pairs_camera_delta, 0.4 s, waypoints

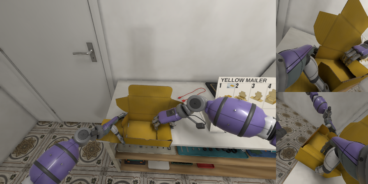R 132 189 552, -3 72 70, -100 -6 3, 53, tips 14 10 124, 21 79 125, 4 77 125, -12 74 121. L -52 197 571, 88 41 24, -13 70 -70, 96, tips 14 32 111, 21 -124 111, 4 -121 115, -12 -120 114. Base. Camera 1314, 0 -75 -66

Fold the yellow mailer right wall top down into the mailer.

R: position x=+7 y=+5 z=+4 rotation rx=+0.0 ry=-0.2 rz=+0.1 grip=-53 thumb thumb_x=+6 thumb_y=+51 thumb_z=-17 index index_x=-1 index_y=-24 index_z=-5 middle middle_x=+0 middle_y=-14 middle_z=-4 ring ring_x=+0 ring_y=+0 ring_z=+0 | L: position x=+2 y=+1 z=+0 rotation rx=+0.3 ry=-0.5 rz=-0.2 thumb thumb_x=+1 thumb_y=-2 thumb_z=+2 index index_x=+0 index_y=+2 index_z=+1 middle middle_x=+0 middle_y=+2 middle_z=+1 ring ring_x=+0 ring_y=+0 ring_z=+0 | base forward=+0 left=+0 turn_left=+0.0
